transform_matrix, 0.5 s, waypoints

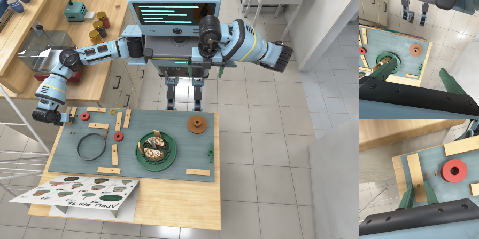R 407 -645 25, -38 0 -93, -1 100 0, 28. L 345 123 396, 0 0 -100, 0 100 0, 110. Base. Camera 893 87 1051, -45 -7 -89, -8 100 -4
right matrix: -0.927 -0.007 -0.376 0.407 -0.008 1.000 0.001 -0.645 0.376 0.004 -0.927 0.025; gripper: 0.028
left matrix: -1.000 0.000 0.001 0.345 0.000 1.000 -0.002 0.123 -0.001 -0.002 -1.000 0.396; gripper: 0.110
base: 0.000 0.000 0.000

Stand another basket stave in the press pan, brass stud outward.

right matrix: -0.926 -0.007 -0.376 0.411 -0.009 1.000 0.003 -0.644 0.376 0.006 -0.927 0.044; gripper: 0.000
left matrix: -1.000 0.000 0.001 0.344 0.000 1.000 -0.002 0.123 -0.001 -0.002 -1.000 0.396
